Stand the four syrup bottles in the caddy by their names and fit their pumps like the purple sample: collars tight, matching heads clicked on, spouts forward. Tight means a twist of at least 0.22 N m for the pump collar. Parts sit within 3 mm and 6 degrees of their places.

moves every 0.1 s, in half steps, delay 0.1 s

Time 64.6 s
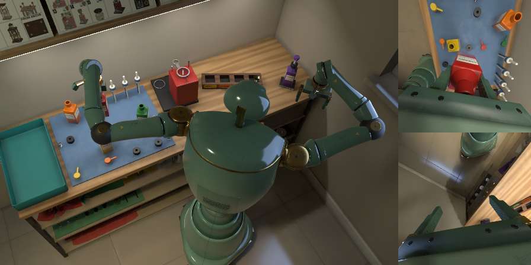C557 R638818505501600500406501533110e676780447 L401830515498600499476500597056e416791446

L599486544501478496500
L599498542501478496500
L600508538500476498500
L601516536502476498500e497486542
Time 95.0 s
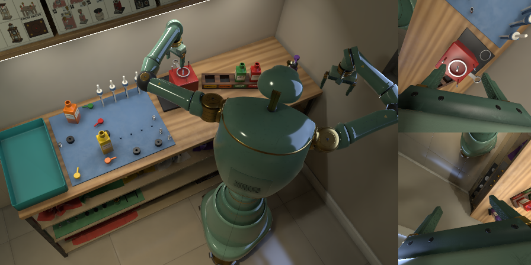C557 R670818526501600500405501532110e709780468 L471839580500600500418500557084e450801513

L382538458500472500500
L384540458500474500500
L384540458500476502500e490500445
L390540460500478502500e493510458
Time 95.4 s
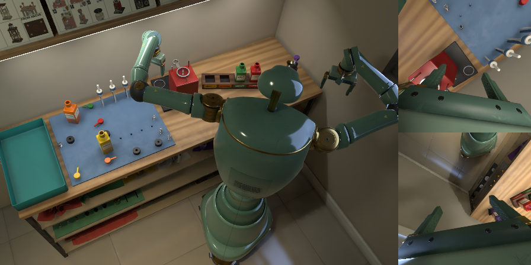C557 R670818526501600500405501532110e709780468 L445848571500600499408500539084e446799499

L399542464502480500500
L428550474502486500500
L460552485500490502500
L486532497
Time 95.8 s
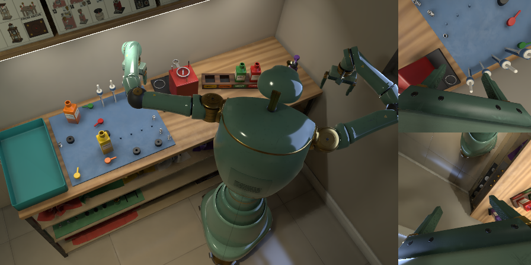C557 R670818526501600500405501532110e709780468 L428859564500600500404500528084e445801495

hold
L502500500
hold
hold
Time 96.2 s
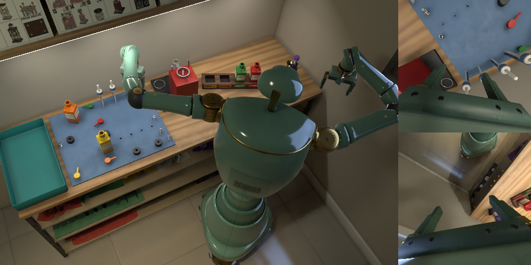C557 R670818526501600500405501532110e709780468 L428860564499600500404499528084e445801495

B498502500
B494505500
B491509500
B487513499
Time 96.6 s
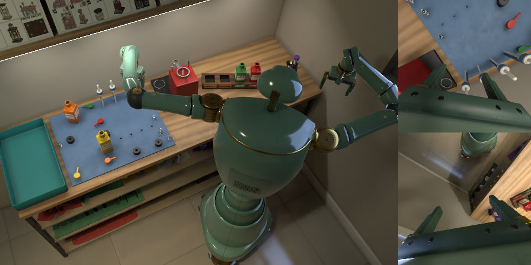C557 R667818524501600500405501532110e707780466 L426860563499600500404499528084e442801493

B483516499
B480518500
B477521500
B475524499
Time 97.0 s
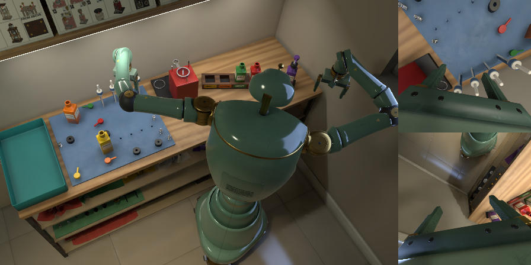C557 R657818518501600500405501532110e696780460 L415860558499600500404499528084e432801488

B472527499
B470529499
B468530499
B467531500
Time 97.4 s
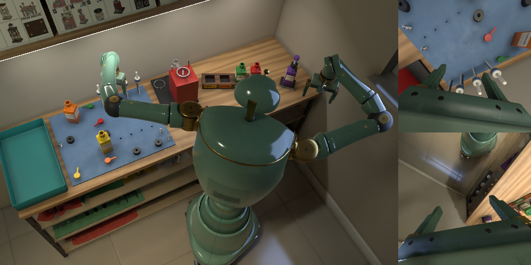C557 R641818510501600500405501532110e680780452 L399860550499600500404499528084e416801480

B467532500
B467531499
B466531499
L500498498 B468531499
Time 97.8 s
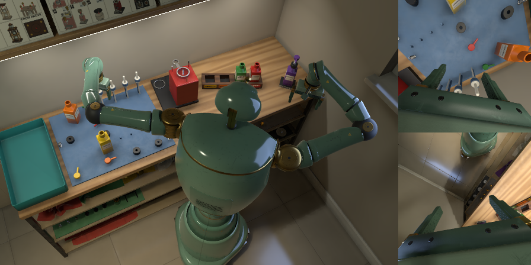C557 R625818501501600500405501532110e662780442 L383860542499600499404499528084e398801470

B469530499
B470528499
B472526499
B475524500
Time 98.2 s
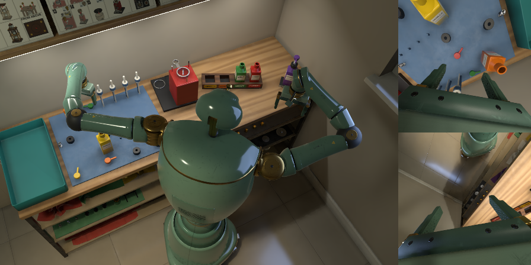C557 R608818492501600500406501533110e646780433 L367860533499600500404499529084e382801462

B478522500
B481518499
B484515499
B487512500
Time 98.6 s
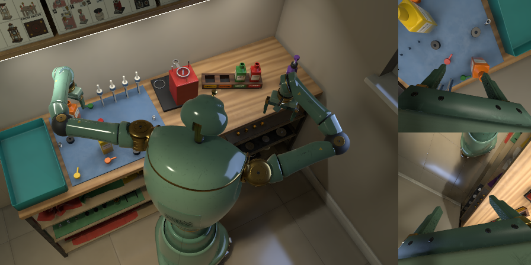C557 R596818486501600500406501533110e635780428 L354860527499600500404499529084e371801457

B491508500
B496504500
hold
hold
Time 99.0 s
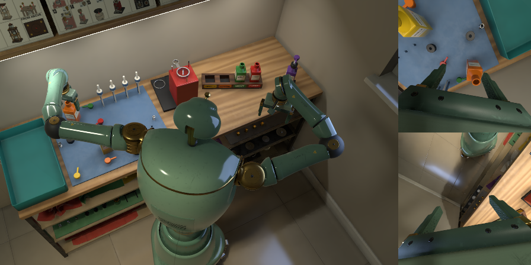C557 R593818484501600500406501533110e632780426 L352860526499600500404499529084e368801456

hold
hold
hold
hold
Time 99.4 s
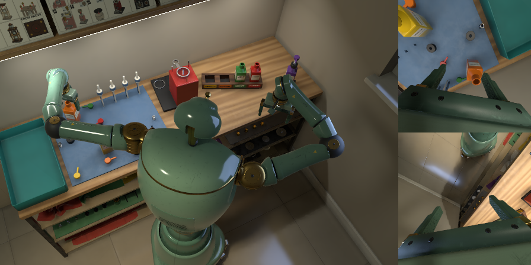C557 R593818484501600500406501533110e632780426 L352860526499600500404499529084e368801456

L490504516500496500500
L480510535500492500500
L471516551500486500500
L465518558500482500500
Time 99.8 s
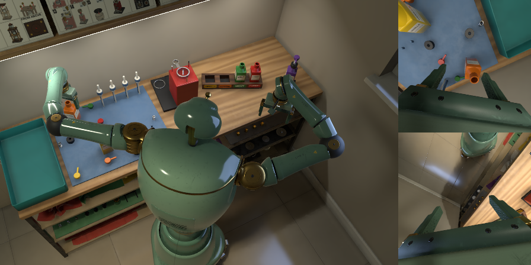C557 R593818484501600500406501533110e632780426 L349862531500600499403500525084e370802464

L471514549500486502500
L480510535502490502500
L488504518
hold
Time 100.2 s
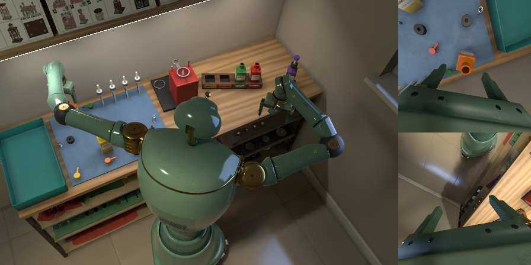C557 R593818484501600500406501533110e632780426 L343865541500600499401500515084e373804476

hold
hold
hold
L500520502
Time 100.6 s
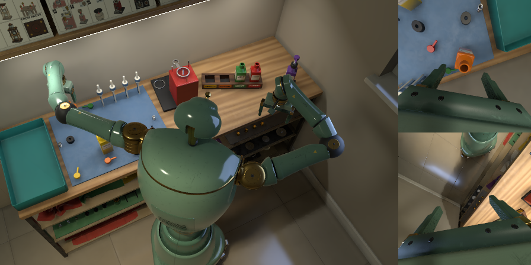C557 R593818484501600500406501533110e632780426 L343865541499600500401499515084e373804475

L500544502
L502556502
L502560500
L500562498
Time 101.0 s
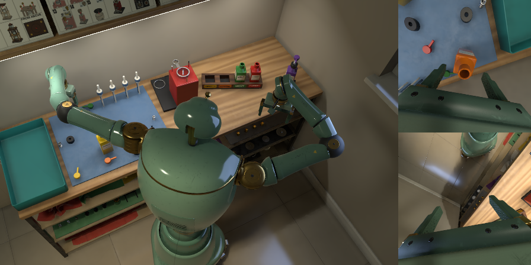C557 R593818484501600500406501533110e632780426 L343877541499600499401499515084e374806478

L500560498500500500488
L500548500
L500534500
L500518498
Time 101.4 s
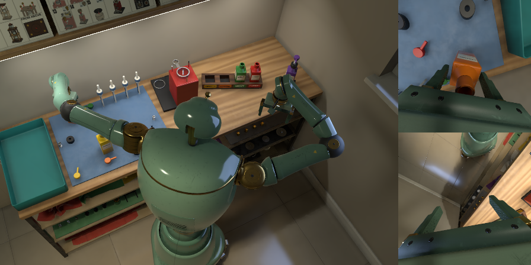C557 R593818484501600500406501533110e632780426 L343888541499600499401499515072e376809482

L500504500
hold
L500500500500500500490
hold
hold
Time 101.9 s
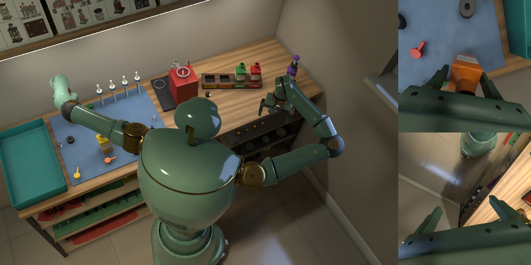C557 R593818484501600500406501533110e632780426 L343889541499600499401499515062e376809482

hold
L500498498500500500460
L500500498500500500460
L500500500500500500490
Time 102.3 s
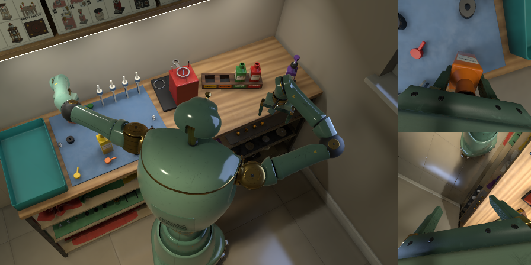C557 R593818484501600500406501533110e632780426 L343889541499600499401499515055e376809482

L500500500500500500490
L500500500500500500490
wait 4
L500478500500502500500
L504454499500504500500
L522434494500508500500
L542428493500514498500
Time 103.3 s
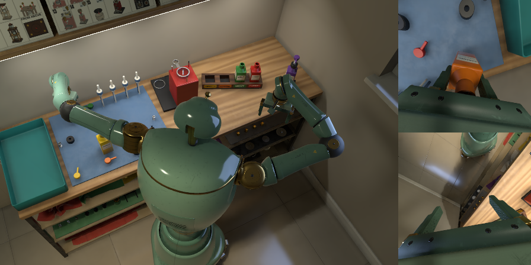C557 R593818484501600500406501533110e632780426 L344882541499600499402499517055e374806477

L568444490500518498500
L589466487500520500500
L600482485498522500500e487496466
L604488484498522498500
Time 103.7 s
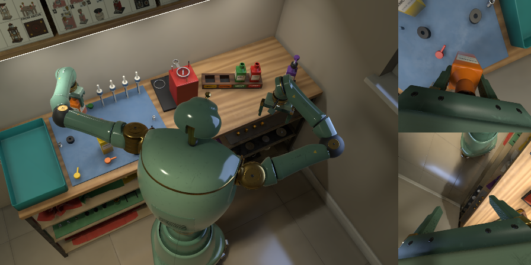C557 R593818484501600500406501533110e632780426 L363871539498600500406498533055e371803468

L604490484498524498500
L604492484498526498500
L604492484498526498500
L604492484498526498500
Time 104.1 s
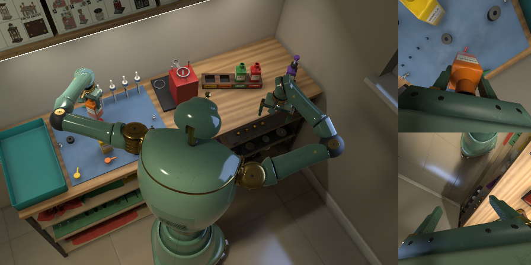C557 R593818484501600500406501533110e632780426 L385869536498600500414498550055e370802466

L604492484498526498500
L604492484498528500500
L606490484498528500500
L604492484498526498500
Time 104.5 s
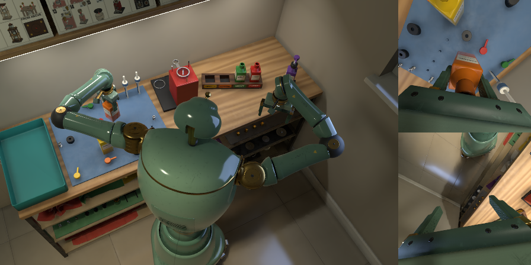C557 R593818484501600500406501533110e632780426 L408867532498600500426499567055e372802472

L604492484500524498500
L603490486500524498500
L601490485498524500500
L604492484498522500500
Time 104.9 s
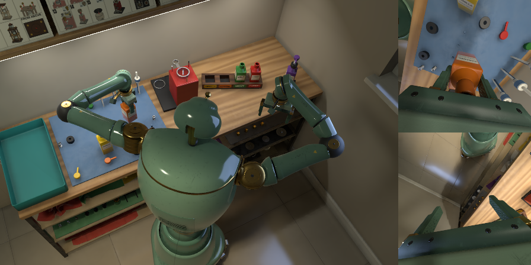C557 R593818484501600500406501533110e632780426 L431865529499600500440499580055e377805483

L602492483500520498500e541508566
L598490484500518498500
L583490487500514500500
L564494489498510500500
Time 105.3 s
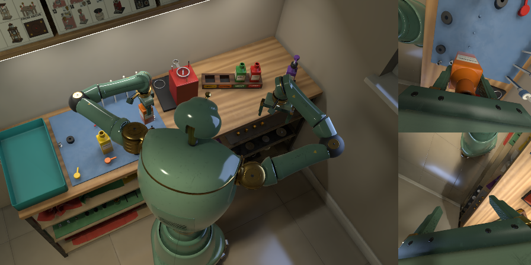C557 R593818484501600500406501533110e632780426 L450864527499600500450499586055e387807498

L534496495
L511498498500502498500
hold
hold
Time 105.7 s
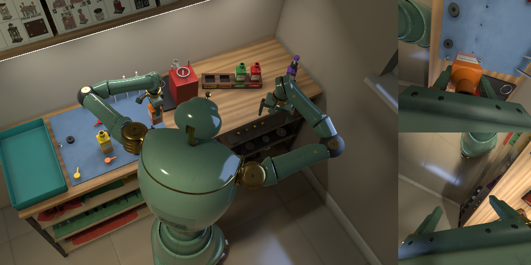C557 R593818484501600500406501533110e632780426 L457863526499600500453500588055e390808501

hold
B501499500
B504496500
B507493500
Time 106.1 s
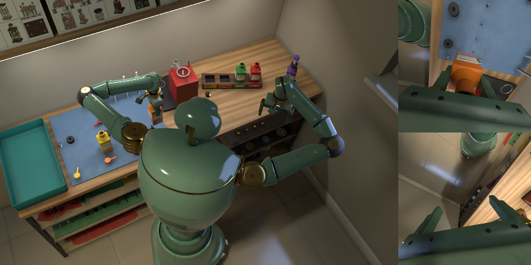C557 R593818484501600500406501533110e633780427 L457863526500600500453500588055e390808501

B510490500
B513488500
B516485500
B518482500
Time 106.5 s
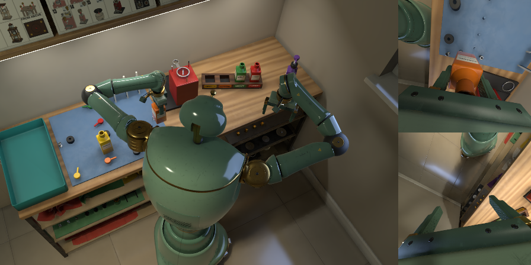C557 R601818488501600500406501533110e640780430 L465863530500600500453500588055e397808505

B520480500
B522479500
B524477500
B526475500
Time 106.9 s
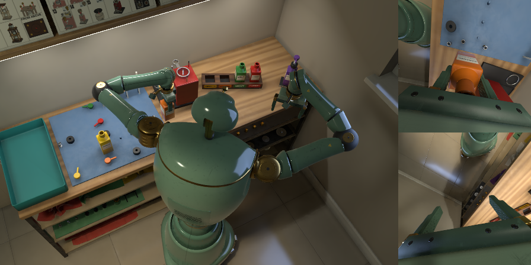C557 R611818493501600500406501533110e652780436 L475863535499600500453500588055e409808511

B528474500
B528473500
B528472500
B529472500
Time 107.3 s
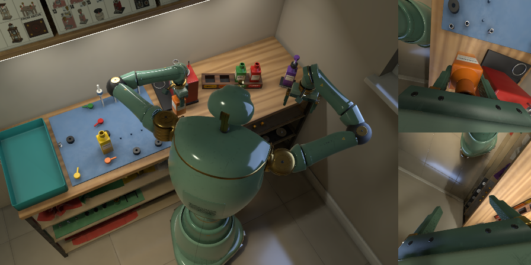C557 R627818501501600500406501533110e667780444 L490863543499600500453500588055e425808518

B529472500
B528473500
B528473500
B527474499
